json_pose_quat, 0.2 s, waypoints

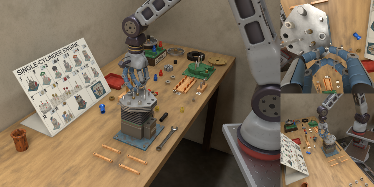R 717 -253 187, 0 0 -100, 76 -65 0, 8, tips 19 -13 144, 18 11 144, -18 5 144, -18 -6 144. Base. Camera 752 757 761, -4 -85 -52, -100 5 0
{"arm": {"position": [0.717, -0.253, 0.187], "rotation": [0.002, 0.909, 0.416, -0.001], "gripper": 0.008, "thumb": [0.019, -0.013, 0.144], "index": [0.018, 0.011, 0.144], "middle": [-0.018, 0.005, 0.144], "ring": [-0.018, -0.006, 0.144]}, "base": [0.000, 0.000, 0.000]}

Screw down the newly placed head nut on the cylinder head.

{"arm": {"position": [0.719, -0.254, 0.188], "rotation": [0.002, 0.878, 0.478, -0.001], "thumb": [0.019, -0.012, 0.143], "index": [0.018, 0.012, 0.144], "middle": [-0.018, 0.004, 0.142], "ring": [-0.018, -0.006, 0.143]}}
